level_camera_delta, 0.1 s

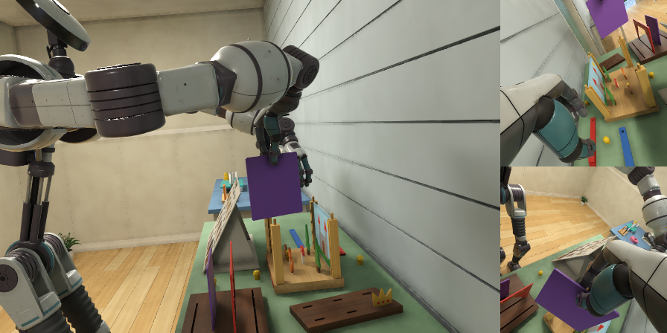R 48 100 1063, -1 100 -1, -46 0 89, 0, tips 22 47 153, 29 68 154, 6 65 154. L 169 248 1530, 4 99 -13, -35 14 93, 44, tips 21 -25 153, 29 -90 154, 6 -90 154. Base. Camera 1252, -1 11 99, 100 9 0

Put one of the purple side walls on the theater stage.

R522502513500515499500t501512496i500493498m500494497 L500500500500500500499t500500500i500501500 B500500500
